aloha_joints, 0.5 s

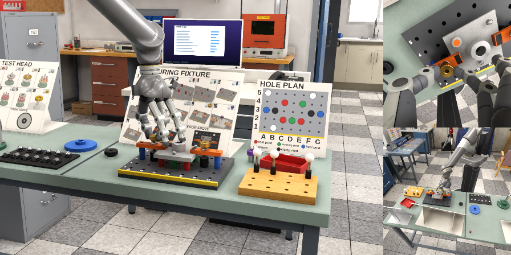R joints -35 48 -32 94 11 55 67, 638 102 89, 0 -8 -100, 4 -100 8, 23, tips 0 -25 175, 30 94 176, 0 22 178, -30 94 176. Torso joints 863. Base. Camera -61 -912 440, 62 74 -26, 77 -64 1
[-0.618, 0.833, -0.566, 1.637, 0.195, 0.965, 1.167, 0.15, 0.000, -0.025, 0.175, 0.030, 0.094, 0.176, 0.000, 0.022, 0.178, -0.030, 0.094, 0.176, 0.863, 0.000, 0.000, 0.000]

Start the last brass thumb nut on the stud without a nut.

[-0.728, 0.970, -0.812, 1.561, 0.401, 1.216, 1.992, 0.06, 0.000, -0.011, 0.170, 0.030, 0.094, 0.176, 0.000, 0.000, 0.169, -0.030, 0.094, 0.176, 0.863, 0.000, 0.000, 0.000]
